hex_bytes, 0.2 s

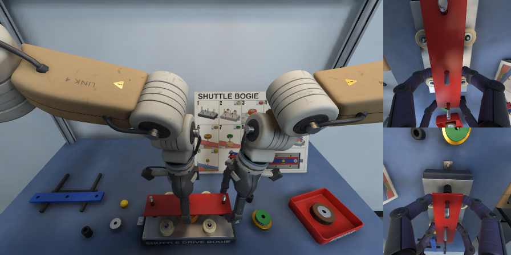R 90 410 235, -21 98 0, 2 0 -100, 50, tips 0 -33 146, 0 33 146. L -10 411 233, 9 100 1, -2 0 100, 49, tips 0 33 146, 0 -33 146. Base. Camera 507, 0 59 81, 100 0 0

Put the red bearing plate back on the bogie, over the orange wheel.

8177FB886800800800B948007D981180083381980B803887800800800BA18008208138007CD820800800800
